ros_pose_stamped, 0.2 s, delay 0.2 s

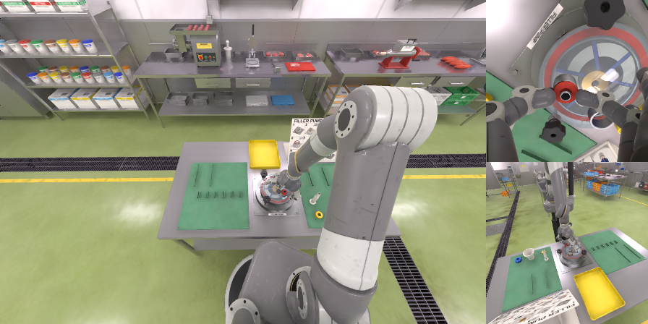R 464 150 115, 1 3 -100, 42 91 4, 24, tips 0 -27 158, 30 100 174, 0 21 161, -30 100 174. Base. Camera 8 187 911, 55 25 -80, 41 -91 0
pose: {position: {x: 0.4639, y: 0.1505, z: 0.1151}, orientation: {x: 0.213, y: 0.977, z: 0.017, w: 0.004}}
gripper: {position: 0.0243}
thumb: {thumb_x: 0.0000, thumb_y: -0.0266, thumb_z: 0.1576}
index: {index_x: 0.0303, index_y: 0.1003, index_z: 0.1736}
middle: {middle_x: 0.0000, middle_y: 0.0209, middle_z: 0.1610}
ring: {ring_x: -0.0303, ring_y: 0.1003, ring_z: 0.1737}
base: {forward: 0.0000, left: 0.0000, turn_left: 0.000}

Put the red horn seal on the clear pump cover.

pose: {position: {x: 0.4635, y: 0.1514, z: 0.1147}, orientation: {x: 0.213, y: 0.977, z: 0.017, w: 0.004}}
gripper: {position: 0.0371}
thumb: {thumb_x: 0.0000, thumb_y: -0.0334, thumb_z: 0.1576}
index: {index_x: 0.0303, index_y: 0.1073, index_z: 0.1697}
middle: {middle_x: 0.0000, middle_y: 0.0297, middle_z: 0.1609}
ring: {ring_x: -0.0303, ring_y: 0.1073, ring_z: 0.1697}
